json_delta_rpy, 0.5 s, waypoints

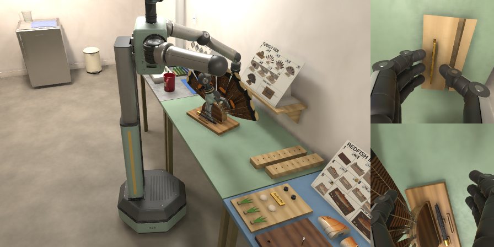R 445 -193 207, 42 -7 -90, -86 -35 -37, 110, tips 0 -65 145, 23 63 147, 0 63 147, -23 63 147. L 655 345 57, -2 -1 -100, 96 29 -2, 20, tips 0 20 145, 23 -18 146, 0 -18 147, -23 -18 147. Base. Camera 111 -1710 1120, 7 84 -54, 100 -8 1

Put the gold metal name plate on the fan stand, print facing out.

{"right": {"position": {"x": -0.7, "y": -0.9, "z": 0.1}, "thumb": {"thumb_x": 0.0, "thumb_y": -0.4, "thumb_z": 0.4}, "index": {"index_x": 0.0, "index_y": 0.4, "index_z": -0.1}, "middle": {"middle_x": 0.0, "middle_y": 0.4, "middle_z": -0.1}, "ring": {"ring_x": 0.0, "ring_y": 0.4, "ring_z": -0.1}}, "left": {"position": {"x": 1.7, "y": 0.9, "z": -12.1}, "rotation": {"roll": 0.1, "pitch": 0.0, "yaw": 0.0}, "grip": 0.12, "thumb": {"thumb_x": 0.0, "thumb_y": -4.3, "thumb_z": -1.0}, "index": {"index_x": 0.0, "index_y": 2.8, "index_z": -0.6}, "middle": {"middle_x": 0.0, "middle_y": 2.1, "middle_z": -0.5}, "ring": {"ring_x": 0.0, "ring_y": 2.1, "ring_z": -0.5}}, "base": {"forward": -0.4, "left": -0.5, "turn_left": 0.0}}
